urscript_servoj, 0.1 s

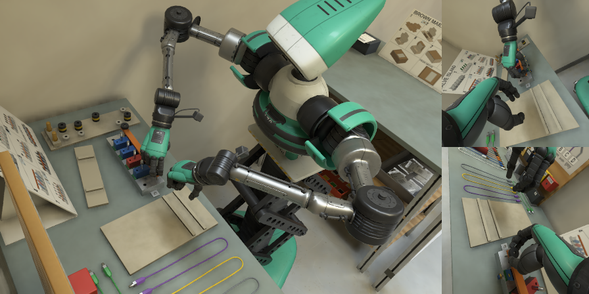R joints 108 54 -111 121 76 -41 22, 447 -72 933, 0 0 -100, 63 78 0, 18, tips 13 31 124, 24 62 125, 6 65 126, -10 41 57, -22 41 52. L joints 117 57 -109 114 114 -49 -25, 445 92 1012, 1 -1 -100, -28 96 -1, 34, tips 15 -23 124, 23 -71 125, 6 -71 125, -10 -40 66, -21 -39 60. Torso joints 259. Base. Camera 800 638 1801, -46 -57 -68, -85 50 16
servoj([1.8805, 0.9376, -1.9450, 2.1039, 1.3304, -0.7120, 0.3868]) # right
rq_move(208) # right
set_thumb([0.013, 0.031, 0.124]) # right
set_index([0.024, 0.062, 0.125]) # right
set_middle([0.006, 0.065, 0.126]) # right
set_ring([-0.010, 0.041, 0.057]) # right
set_little([-0.022, 0.041, 0.052]) # right
servoj([2.0352, 0.9902, -1.8944, 1.9907, 1.9909, -0.8533, -0.4354]) # left
rq_move(166) # left
set_thumb([0.015, -0.023, 0.124]) # left
set_index([0.023, -0.071, 0.125]) # left
set_middle([0.006, -0.071, 0.125]) # left
set_ring([-0.010, -0.040, 0.066]) # left
set_little([-0.021, -0.039, 0.060]) # left
set_torso([0.259])
set_base([0.000, 0.000, 0.0000])

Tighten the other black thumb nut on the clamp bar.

servoj([1.8601, 0.9115, -1.9234, 2.1762, 1.0341, -0.8678, 0.9067]) # right
rq_move(249) # right
set_thumb([0.018, 0.059, 0.113]) # right
set_index([0.021, 0.051, 0.121]) # right
set_middle([0.005, 0.047, 0.118]) # right
servoj([2.0344, 0.9882, -1.8947, 1.9889, 1.9910, -0.8530, -0.4356]) # left
set_thumb([0.015, -0.022, 0.124]) # left
set_little([-0.022, -0.039, 0.059]) # left
set_base([0.000, 0.000, -0.0003])
